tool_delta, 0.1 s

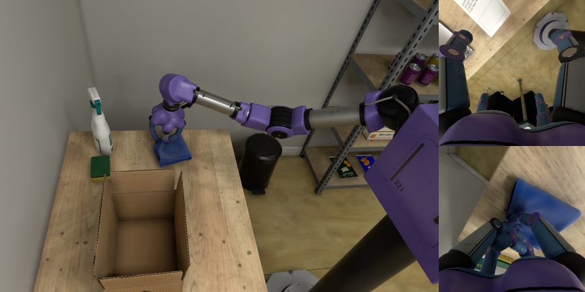R -103 915 858, -14 99 0, 6 1 -100, 0, tips 0 23 144, 7 0 176, 0 -24 102, -16 0 181. L 352 642 -31, 0 100 0, -21 0 98, 195, tips 0 110 179, 110 0 179, 0 -110 179, -110 0 179. Camera 940, 10 73 68, 99 -13 0

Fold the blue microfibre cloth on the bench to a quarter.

R500500502499500500501t500505492i497499500m500499508r510500495 L500500500500500500500
